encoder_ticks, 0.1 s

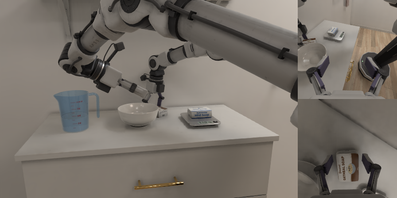R joints 105 8 33 -3 -60 6, 786 -350 31, 18 -4 -98, -22 -98 0, 80. L joints 119 -12 55 60 -94 56, 610 -33 184, -43 -75 -50, -87 49 0, 96. Torso joints 604. Camera 148 538 334, 58 -78 -23, -80 -59 -1
3240,2140,2426,2010,1360,2118,80,3405,1917,2674,2725,978,2689,96,604

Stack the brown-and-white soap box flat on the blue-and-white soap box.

3219,2140,2408,2012,1366,2117,80,3406,1917,2676,2725,978,2688,96,604
